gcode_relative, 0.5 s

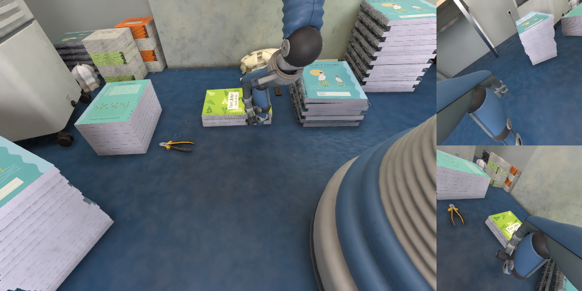R 448 -419 127, 0 0 -100, 51 -86 0, 19, tips 26 51 198, 37 96 200, 7 95 200, -22 90 194. L 521 423 244, 0 0 -100, -100 0 0, 154, tips 26 17 196, 37 -167 198, 7 -168 200, -22 -169 194. Camera 438 179 599, 19 -67 -71, -98 -16 -11

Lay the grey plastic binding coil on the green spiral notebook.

T1 G91 G1 X49.0 Y-98.3 Z12.6 A0.0 B0.0 C0.0 S4.2
T2 G91 G1 X0.0 Y-0.2 Z0.4
